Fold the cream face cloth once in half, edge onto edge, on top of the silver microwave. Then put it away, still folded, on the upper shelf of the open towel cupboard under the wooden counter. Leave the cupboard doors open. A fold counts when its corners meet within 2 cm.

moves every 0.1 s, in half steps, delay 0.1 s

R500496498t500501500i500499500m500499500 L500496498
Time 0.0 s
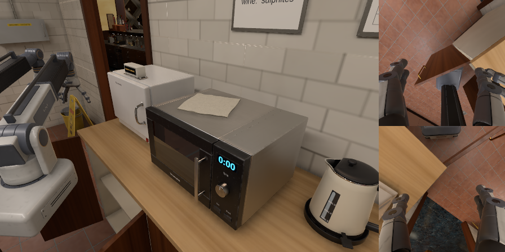C527 R328608547500600499400500507126t500425646i512574647m488574647e333551522 L283602555500600500600500493126t500575645i512426647m488426647e281548530

R506494494500502500500t500509500i500491500m500491500
R516490486502506498500t500512500i500488500m500488500
R532482474504512498500t500511500i500489500m500489500
R548472462504518496500t500508499i500490499m500490499
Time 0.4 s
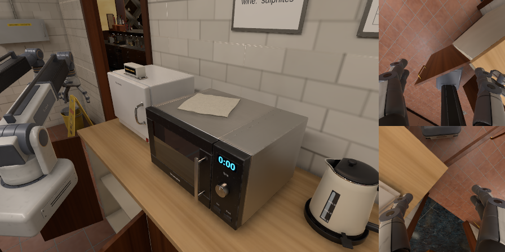C527 R331606544501600501401501511109t500436646i512562647m488562647e335550519 L283602555500600500600500493126t500575645i512426647m488426647e281547530

R564464452504522496500t500507500i500489500m500489500
R578460442506526494500t500506500i500489500m500489500
R584458438508530494500t500506500i500488500m500488500
R584456436508532494500t500507500i500489500m500489500
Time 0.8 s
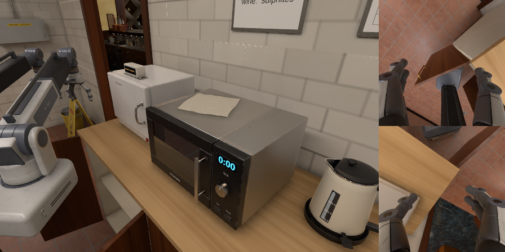C527 R346598533505600505404503529089t500444646i512550647m488550647e346544506 L283602555500600500600500493126t500575645i512426647m488426647e281547530

R584456438508532496500t500507500i500489500m500489500
R586458438508530496500t500508500i500488500m500488500
R586458438506530496500t500509500i500488500m500488500
R584458436506530496500t500509500i500495500m500495500
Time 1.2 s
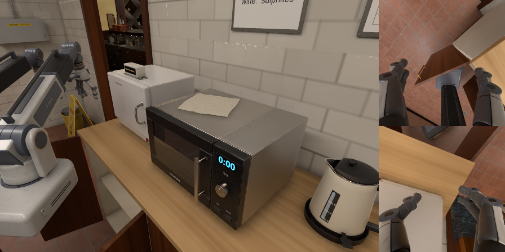C527 R364590520509599509414503550067t500453646i512536647m488536647e359538491 L283602555500600500600500493126t500575645i512426647m488426647e281547531

R584460438508532496500t500509500i500495500m500495500
R586460436508532496500t500509500i500497500m500497500
R588460438508530496500t500500499i500498500m500498500
R588462438508530496500t500509498i500490498m500490498
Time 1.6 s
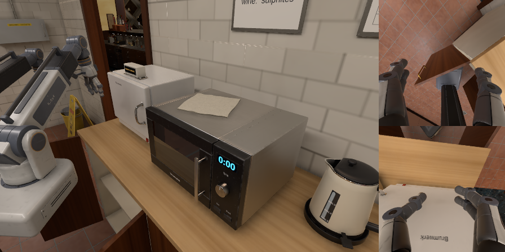C527 R382582508513598513427501568053t500462646i512532647m488532647e371533478 L283602555500600500600500493126t500575645i512426647m488426647e281547531

R586462438508532498500t500504500i500499500m500499500
R586462438508532498500
R588464440508530498500t500505500i500499500m500499500
R588464440508530498500t500502500i500502500m500502500
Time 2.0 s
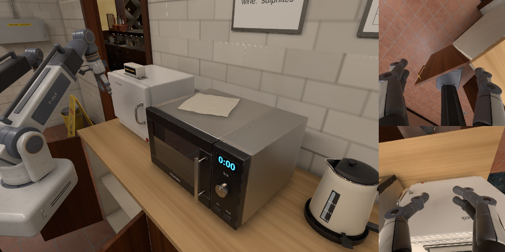C527 R401574495517597515444497583046t500467645i512530647m488530647e383528465 L283602555500600500600500493126t500575645i512426647m488426647e281547531

R588464440506532500500
R588464440506532500500
R590466440506530500500 L500498498
R590468440508530500500
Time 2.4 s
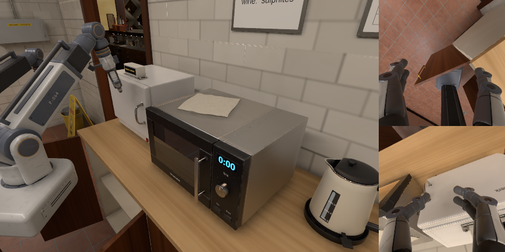C527 R419567482520597516464492593045t500468645i512531646m488531646e397523455 L283602555500600500600500493126t500575645i512426647m488426647e281547531

R590468442506532502500
R590466442506532502500
R592468444506532502500
R592468444506530502500
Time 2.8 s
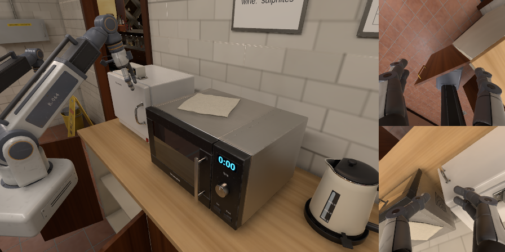C527 R439561470522596516487486598045t500468645i512531646m488531646e412517446 L283602555500600500600500493126t500575645i512426647m488426647e281548531

R592468444504530502500
R592470444504532502500
R594470444504532502500
R594470446502532502500
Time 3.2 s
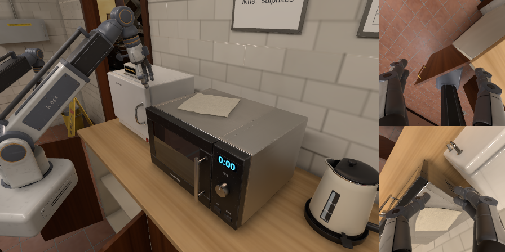C527 R458555459523596515509483598045t500468645i512531646m488531646e428511438 L283602555500600500600500493126t500575645i512426647m488426647e281548531

R594470448502532502500
R594470448502532504500
R586472450502528504500
R576476456502526502500
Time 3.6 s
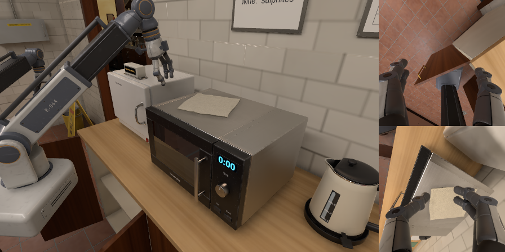C527 R478549448522597511531482593045t500468645i512531646m488531646e446505432 L283602555500600500600500493126t500575645i512426647m488426647e281548531

R558482468500520500500
R540486478500514500500 L498498498
R522490486500508500500
hold
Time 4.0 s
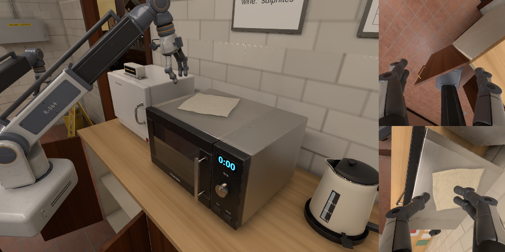C527 R488547443522597509542482589045t500468645i512531646m488531646e455501429 L283602555500600500600500493126t500575645i512426647m488426647e281548530

hold
hold
hold
hold
R496496498
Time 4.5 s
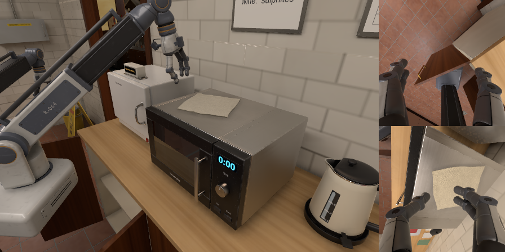C527 R488547443523597509542482589045t500468645i512531646m488531646e455501429 L283602555500600500600500493126t500575645i512426647m488426647e281548530

hold
hold
hold
R502506500500500502500
R504518500498500506500
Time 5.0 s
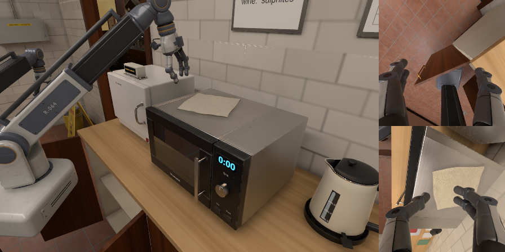C527 R488547443522597509542482589045t500468645i512531646m488531646e455502429 L283602555500600500600500493126t500575645i512426647m488426647e281548530

R510538502496500508500
R514552506494498512500
R518566508494498514500
R520572508494498516500
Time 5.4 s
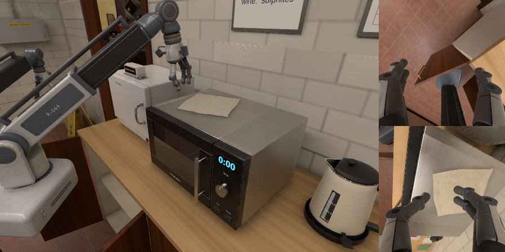C527 R490558444514599505542489590045t500468645i512531646m488531646e462510432 L283602555500600500600500493126t500575645i512426647m488426647e281548530

R516568506494498514500
R512558504496500512500
R506542502496500508500
R502528500498500506500
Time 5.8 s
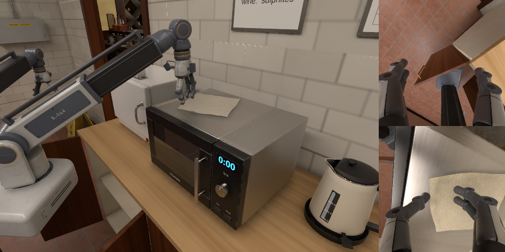C527 R493571445505600502542496590045t500468645i512531646m488531646e469520435 L283602555500600500600500493126t500575645i512426647m488426647e281548530

R498516498
R498510498500500502500
hold
hold
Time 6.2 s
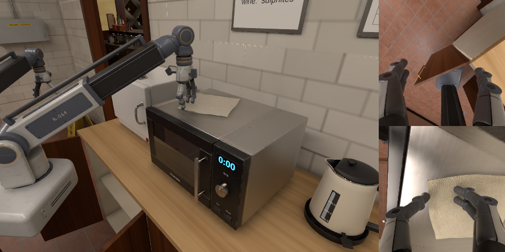C527 R493574445503600501542498591045t500468645i512531646m488531646e470523435 L283602555500600500600500493126t500575645i512426647m488426647e281548530

hold
R498498498
R500502498
R500506498
R498508498
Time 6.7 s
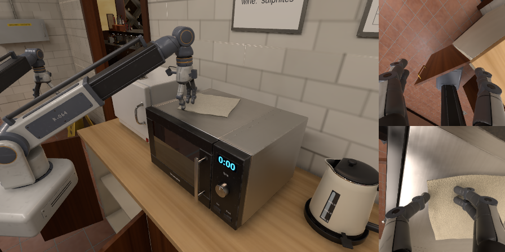C527 R493575445503600501542497591045t500468645i512531646m488531646e470523435 L283602555500600500600500493126t500575645i512426647m488426647e281548530

R498510498
R498510498
R498510498
R498514498
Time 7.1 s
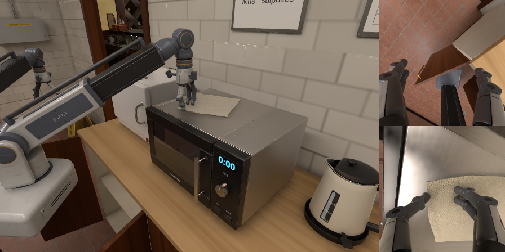C527 R493576445503600502542497591045t500469645i512531646m488531646e470525435 L283602555500600500600500493126t500575645i512426647m488426647e281548530

R500498498
Rt500498501
hold
Ri500500501
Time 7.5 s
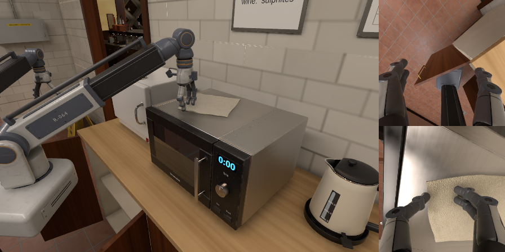C527 R493576445503600502542497591046t500468645i512531646m488531646e470524435 L283602555500600500600500493126t500575645i512426647m488426647e281548530

hold
Rt500498501
hold
R498504498
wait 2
Rt500504500i500495500m500496500
Rt500505500i500494500m500495500
Rt500505500
Rt500505500i500494500m500495500
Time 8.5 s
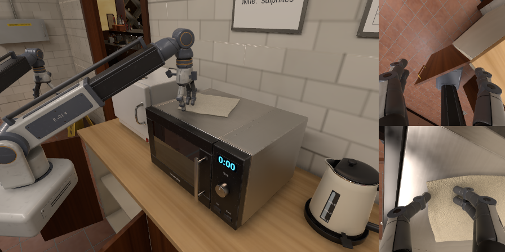C527 R493576445503600502542497591039t500472646i512528647m488528646e470524435 L283602555500600500600500493126t500575645i512426647m488426647e281548530

Rt500505500i500494500m500495500
Rt500505500
Rt500505500i500495500m500495500
R498502498t500505500i500495500m500495500
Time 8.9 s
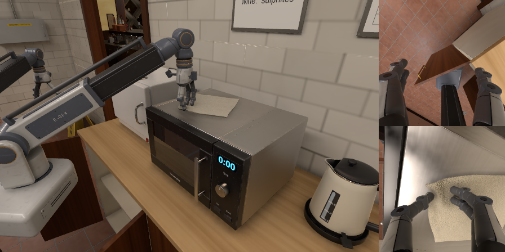C527 R493576445503600502542497591028t500478645i512523647m488523646e470525435 L283602555500600500600500493126t500575645i512426647m488426647e281548530

Rt500505500i500495500
Rt500505500i500495500m500496500
Rt500505500i500496500m500496500
R500504498t500504500i500496500m500496500
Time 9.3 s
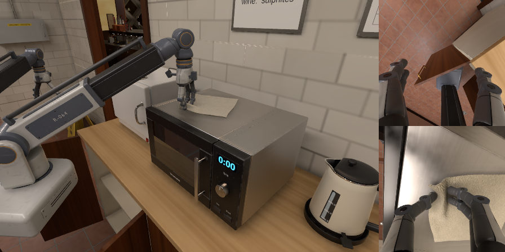C527 R493576445503600502542497591017t500484645i512517646m488519646e470525435 L283602555500600500600500493126t500575645i512426647m488426647e281548530

Rt500504500i500496500m500496500
R500502498t500504500m500496500
Rt500504501i500497501m500496501
R498502498t500504500i500497501m500496500
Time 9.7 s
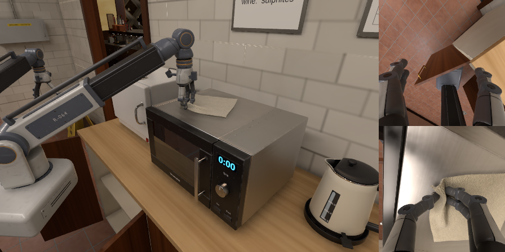C527 R493576445503600502542497591008t500489645i512513646m488514646e470525435 L283602555500600500600500493126t500575645i512426647m488426647e281548530

Rt500505500i500497501m500496500
R498504498t500505500i500496501m500495500
Rt500505500i500496500m500495500
Rt500501499i500499500m500495500
R500504498t500501499m500493500
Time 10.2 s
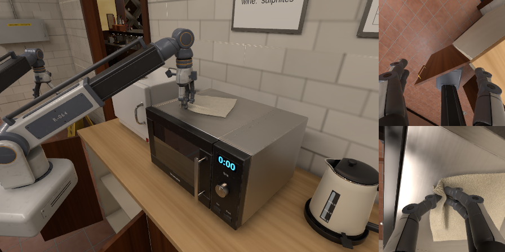C527 R493576445503600502542497591003t500491646i512511647m488511647e470524435 L283602555500600500600500493126t500575645i512426647m488426647e281548530

Rm500493499
Rm500498499
Rt500515493i500490496m500489495
R498502498t500526485i500481491m500480489
Rt500533478i500475487m500473485
R498502498
hold
R500502498
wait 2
R500490502500498498500
R500482504500494498500
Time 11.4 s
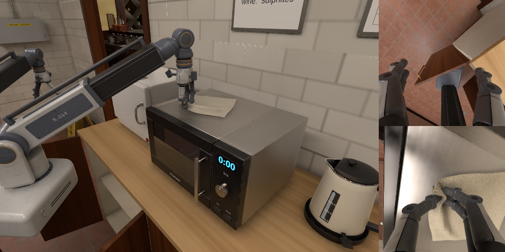C527 R493576445503600502542497591000t500493645i512508646m488508646e470524435 L283602555500600500600500493126t500575645i512426647m488426647e281548530

R502468512500490496500
R506456518502488496500
R510454528502490496500
R512462536502494496500
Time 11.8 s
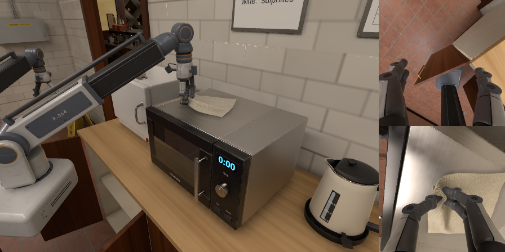C527 R495569448506600503536496593000t500493645i512508646m488508646e471518438 L283602555500600500600500493126t500575645i512426647m488426647e281548530

R512472542
R514480544
R514492542
R514504542502500498500
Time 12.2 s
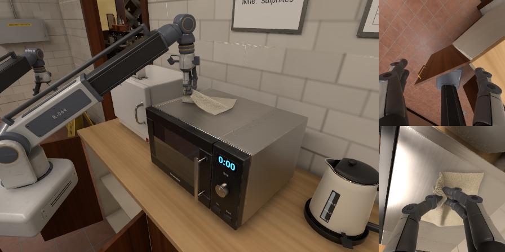C527 R498564458507600503534495594000t500493645i512508646m488508646e474514447 L283602555500600500600500493126t500575645i512426647m488426647e281548530

R512514540504500496500
R510520536504500494500
R508526530504500494500
R508526524
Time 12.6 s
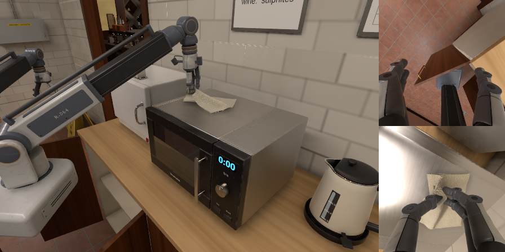C527 R501568466510599505534492594000t500493645i512508646m488508646e475518452 L283602555500600500600500493126t500575645i512426647m488426647e281548530

R504518516
R502512508
hold
hold
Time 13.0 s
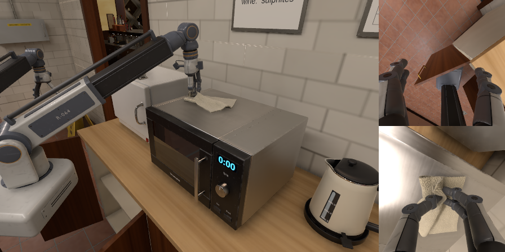C527 R502572469510599506534491594000t500493645i512508646m488508646e475521454 L283602555500600500600500493126t500575645i512426647m488426647e281548530

R498496498
hold
Rm500475486
Rt500521486i500485492m500483491
Rt500503496i500499498m500499497
Rt500489500i500509501m500510500
Rt500487501i500511502m500512501
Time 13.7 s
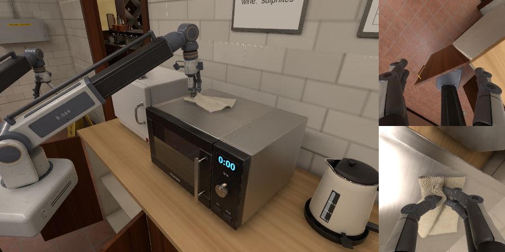C527 R502572469511599506534491594002t500491644i512510645m488510645e475521454 L283602555500600500600500493126t500575645i512426647m488426647e281548530

Rt500486502i500511502m500512502
Rt500493501i500506501m500506501
Rt500498500i500502500m500501500
Rt500501500i500499500
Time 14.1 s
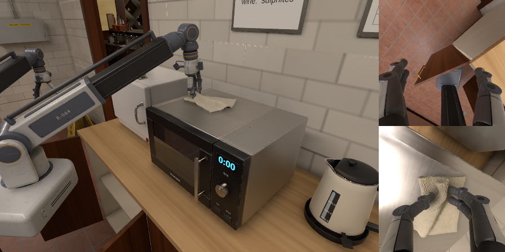C527 R502572469511599506534491594023t500480645i512519647m488519647e475521454 L283602555500600500600500493126t500575645i512426647m488426647e281548530

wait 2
R498490498t500492500i500509500m500509500
R498480496502500498500t500490500i500510500m500510500
R496468488502500496500
R498462476502500494500m500504500
R500456460
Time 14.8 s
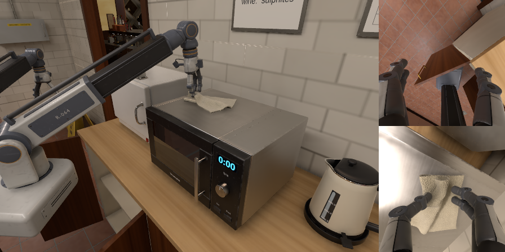C527 R502568468512599506534490594040t500471646i512528647m488528647e474517452 L283602555500600500600500493126t500575645i512426647m488426647e281548530

R502456444
R504460428498500500500
R504466418496500502500
R504472422
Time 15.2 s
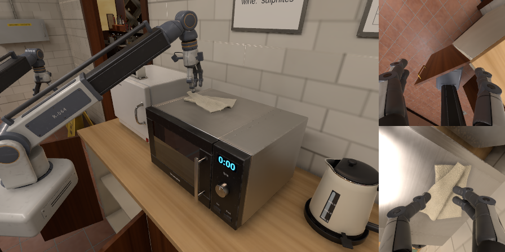C527 R503560456513599506533490594042t500470646i512529647m488529647e474510441 L283602555500600500600500493126t500575645i512426647m488426647e281548530

R504476432498500504500
R502482450
R500488468498500502500
R500492484
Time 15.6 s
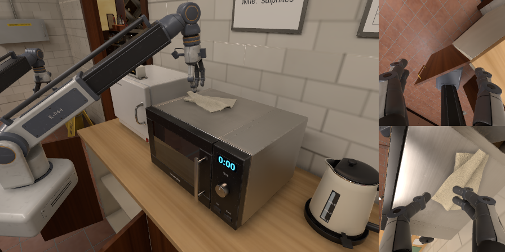C527 R504556443511599505534491594042t500470646i512529647m488529647e476507432 L283602555500600500600500493126t500575645i512426647m488426647e281548530

hold
hold
hold
R504504496500502498500
R514512492
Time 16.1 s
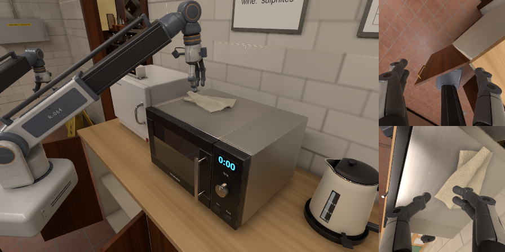C527 R504556442511599504534492594042t500470646i512529647m488529647e476507432 L283602555500600500600500493126t500575645i512426647m488426647e281548530

R528522486500504496500
R538530482502506496500
R546540478502508494500
R548544478502508494500
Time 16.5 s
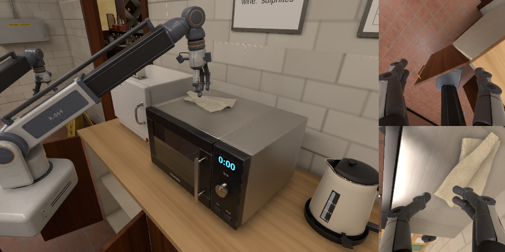C527 R511561439514599505537491593042t500470646i512529647m488529647e481513429 L283602555500600500600500493126t500575645i512426647m488426647e281548530

R540544482502506496500
R530538486502504498500
R516530490500504500500
R504522494
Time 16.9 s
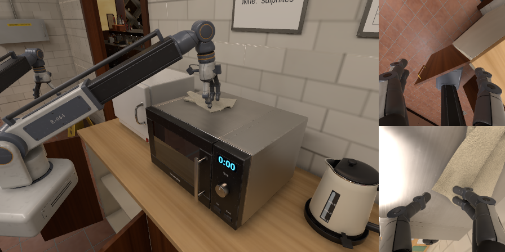C527 R519571436516599505540489591042t500470646i512529647m488529647e487520426 L283602555500600500600500493126t500575645i512426647m488426647e281548530

R500514498
R498508500500500502500
hold
R498498498
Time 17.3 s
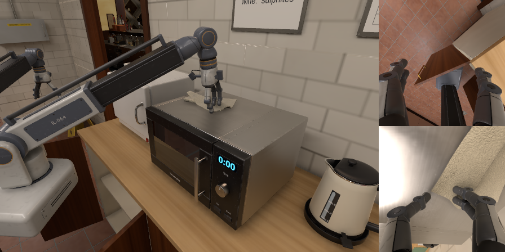C527 R519574436515599504541490590042t500470646i512529647m488529647e487523427 L283602555500600500600500493126t500575645i512426647m488426647e281548530

hold
hold
R498500498
R498504498
R498508498
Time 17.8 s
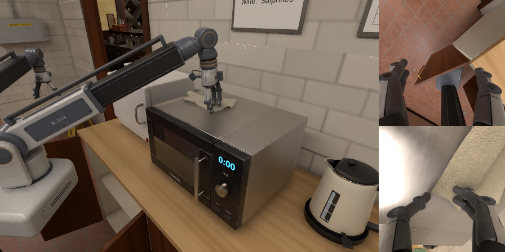C527 R519575436515599504541490591042t500470646i512529647m488529647e487523426 L283602555500600500600500493126t500575645i512426647m488426647e281548530

R498508498
R498510500
R498514500
R500498500
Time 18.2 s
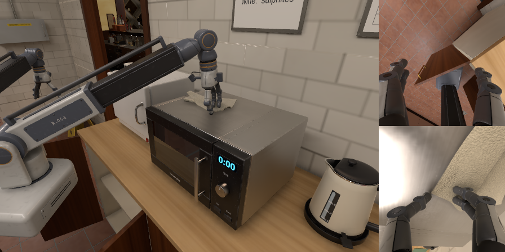C527 R519576435515599504541490591040t500471645i512529647m488529647e487524427 L283602555500600500600500493126t500575645i512426647m488426647e281548530

hold
Rt500498501
hold
hold
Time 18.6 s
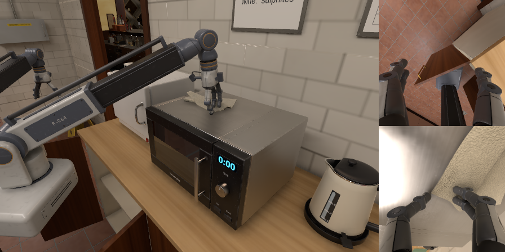C527 R519576436515599504541490591041t500470645i512529647m488529647e488524427 L283602555500600500600500493126t500575645i512426647m488426647e281548530

hold
R498500500
R498504500
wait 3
Rt500504501i500494500m500495500
hold
Rt500505500m500495500
